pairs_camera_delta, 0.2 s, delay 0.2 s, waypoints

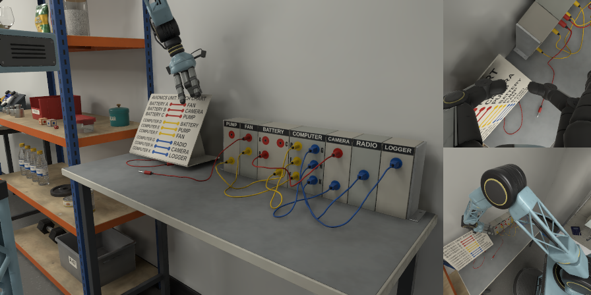R -94 -199 1361, 41 90 18, -11 24 -96, 36, tips 0 -30 158, 30 124 157, 0 29 160, -30 122 159. Base. Camera 412, -1 -97 -24

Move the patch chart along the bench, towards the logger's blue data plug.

position x=-44 y=-33 z=+59 rotation rx=+4.7 ry=+11.9 rz=+12.2 grip=+1 thumb thumb_x=+0 thumb_y=+0 thumb_z=+0 index index_x=+0 index_y=+0 index_z=+0 middle middle_x=+0 middle_y=+0 middle_z=+0 ring ring_x=+0 ring_y=+3 ring_z=-3 | base forward=+0 left=+0 turn_left=+0.0
